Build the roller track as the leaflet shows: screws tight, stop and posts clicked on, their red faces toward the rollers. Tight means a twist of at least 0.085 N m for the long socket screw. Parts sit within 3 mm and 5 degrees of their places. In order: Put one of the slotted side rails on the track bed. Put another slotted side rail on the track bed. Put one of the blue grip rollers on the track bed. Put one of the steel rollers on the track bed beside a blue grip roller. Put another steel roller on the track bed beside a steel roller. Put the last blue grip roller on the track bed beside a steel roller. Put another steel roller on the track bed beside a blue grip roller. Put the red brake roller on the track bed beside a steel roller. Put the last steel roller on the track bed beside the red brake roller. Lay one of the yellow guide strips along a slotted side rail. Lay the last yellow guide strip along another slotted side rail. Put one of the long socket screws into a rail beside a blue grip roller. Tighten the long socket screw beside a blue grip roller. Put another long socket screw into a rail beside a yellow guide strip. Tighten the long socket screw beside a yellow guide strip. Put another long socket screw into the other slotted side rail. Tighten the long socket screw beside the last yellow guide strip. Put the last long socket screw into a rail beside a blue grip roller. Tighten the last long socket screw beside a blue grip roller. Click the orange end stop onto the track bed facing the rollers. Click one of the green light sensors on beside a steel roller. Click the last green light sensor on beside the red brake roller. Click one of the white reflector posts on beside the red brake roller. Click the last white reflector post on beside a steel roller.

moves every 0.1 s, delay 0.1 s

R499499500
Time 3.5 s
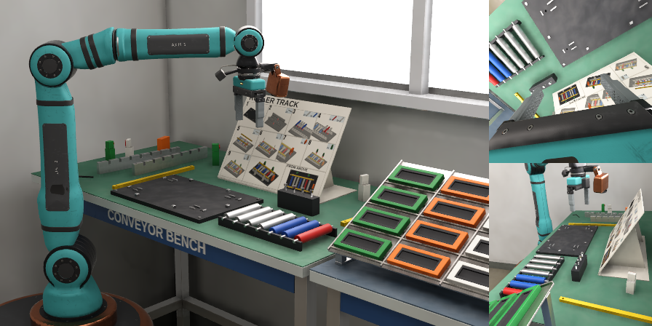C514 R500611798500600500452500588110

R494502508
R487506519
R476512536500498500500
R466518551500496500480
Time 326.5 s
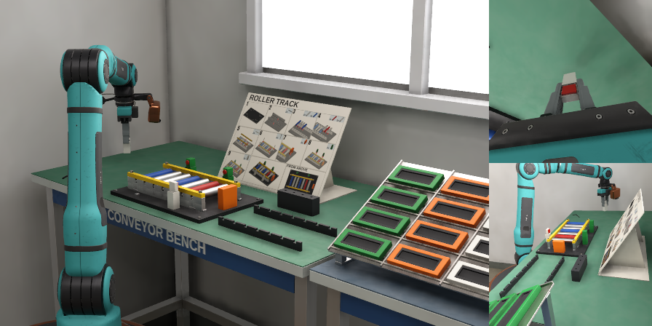C514 R393649906500600500482499598025

R496489433500433500500
R495492433500433500500
R495495432500433500500
R496498432500433500500
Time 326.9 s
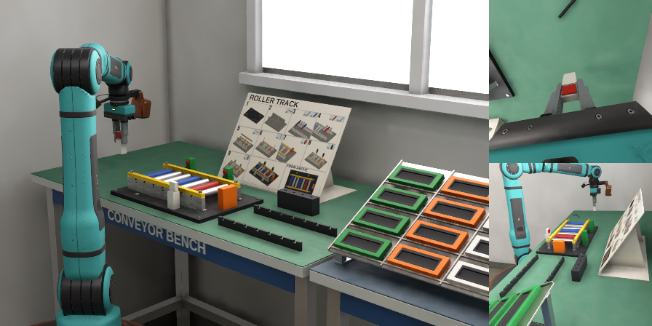C514 R392645883500600500418500557025

R497501432500433500500
R498502432500433500500
R500502432499433500500
R503501433499433500500
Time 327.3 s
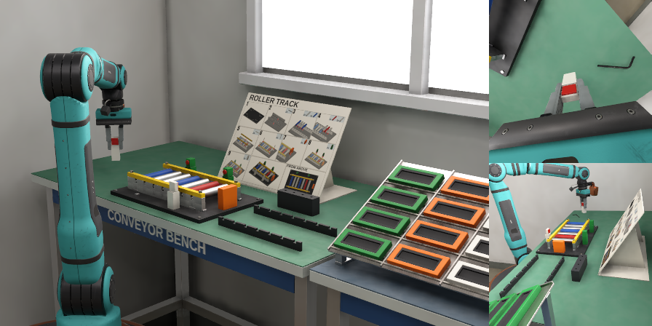C514 R391645860500600501402500480025

R505500434499434500500
R508498435500435500500
R510497437500437500500
R513497439500438500500
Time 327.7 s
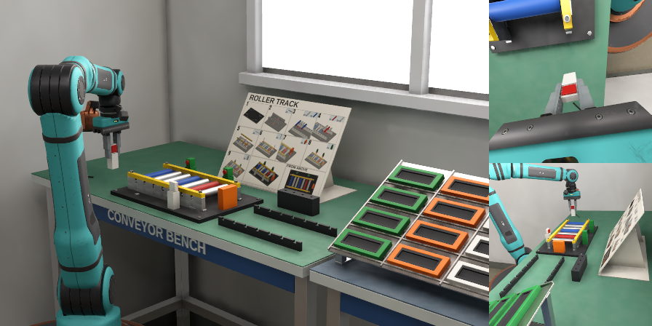C514 R393646837500600500445500416025

R517498444499441499500
R521499448499444499500
R526501453499447499500
R532504457499450499500
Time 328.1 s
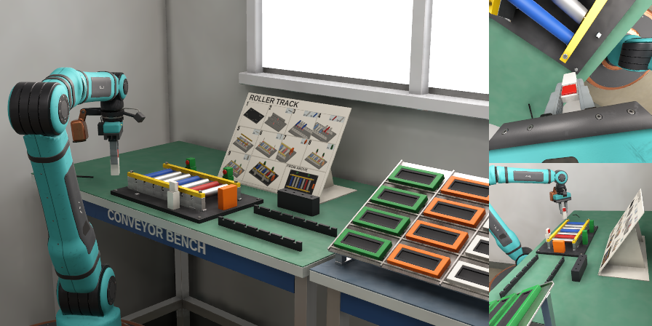C514 R399645818500600501514501401025

R537507461499454499500
R536512468499465499500
R532516477499478499500
R522514487499490498500
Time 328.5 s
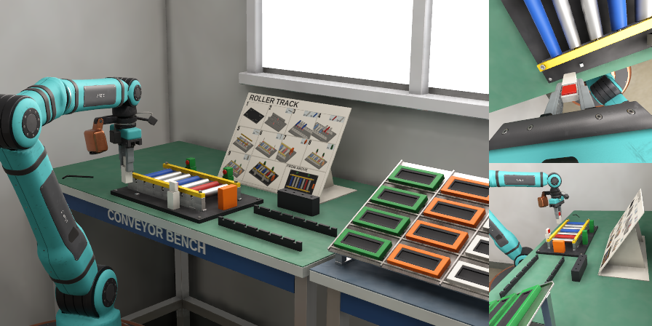C514 R411648804499600501565501424025

hold
R504501499500499499500
R501499501
R500499501
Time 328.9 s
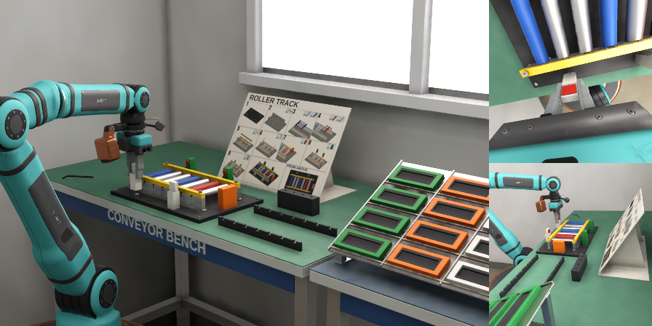C514 R417652801500600500572500430025

hold
R500503502
R500507502
R500510502
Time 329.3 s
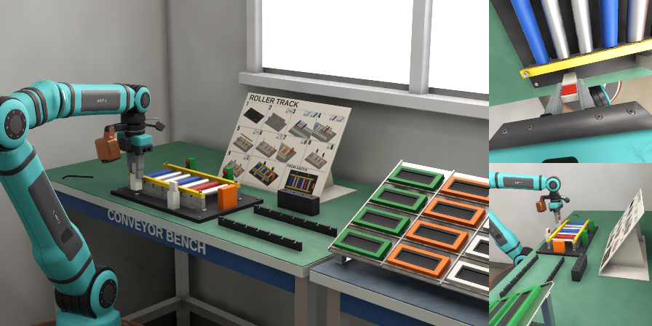C514 R417652801500600500572500430025

R500510501
R500508501
R500507501
R500505500
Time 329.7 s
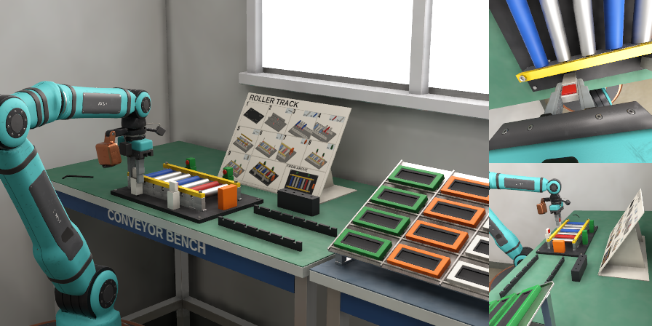C514 R417655801500600500572500430025

hold
hold
hold
R500503501
R500506501
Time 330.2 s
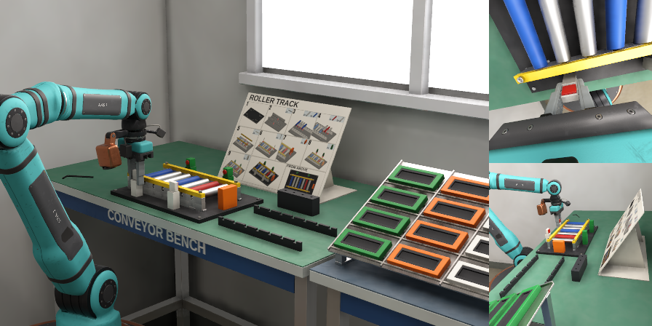C514 R417657801500600500572500430025

R500508501
R500509501
hold
R500507501
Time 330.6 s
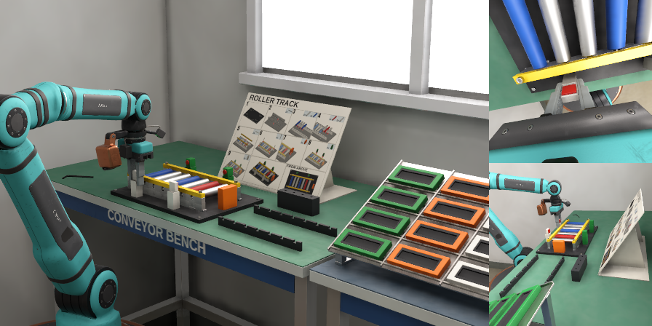C514 R417657801500600500572500430025

R500502501
R500498501
R500497501
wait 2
R500498501500500500510
R500499501500500500509
hold
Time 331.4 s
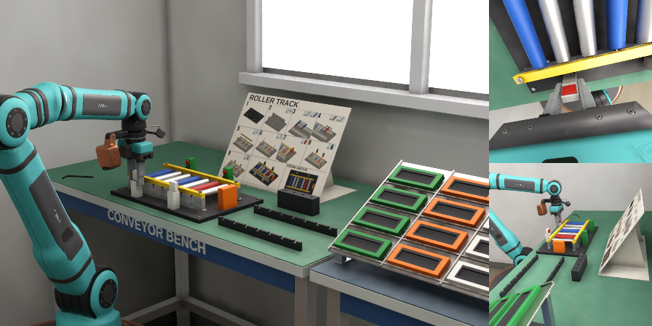C514 R417657801500600500572500430028

hold
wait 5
R499501501
hold
hold
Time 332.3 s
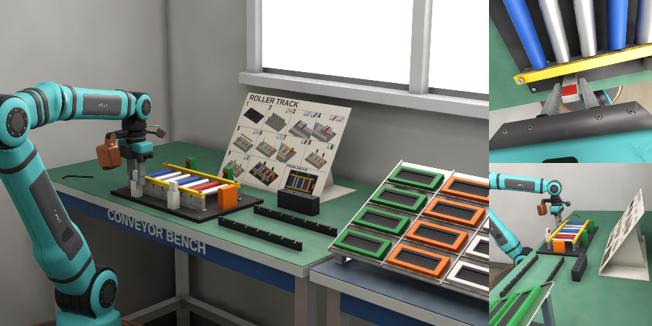C514 R417657802500600500572500430034

R500499501
hold
hold
R499487500
R499474500
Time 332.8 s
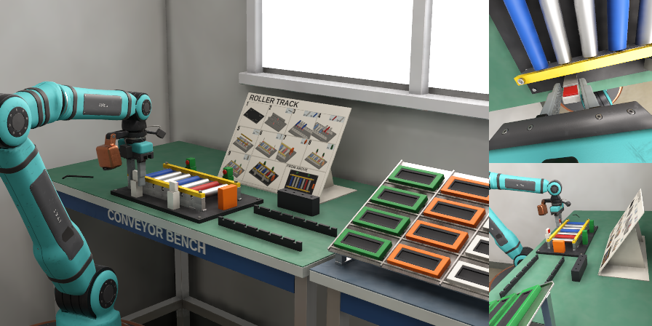C514 R417657802500600500572500430034

R499461499
R497454498500500500536
R490446491
R482440484
